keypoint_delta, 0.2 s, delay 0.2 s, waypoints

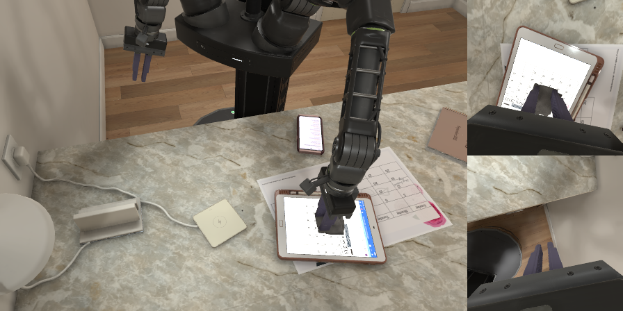R -272 637 845, -31 95 -3, -93 -31 -20, 14. L 234 744 424, -1 100 -1, -9 1 100, 28. Camera 774, 1 76 64, 100 -2 0

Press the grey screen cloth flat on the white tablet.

R500500500500500499500500499 L502485500499500501499500501
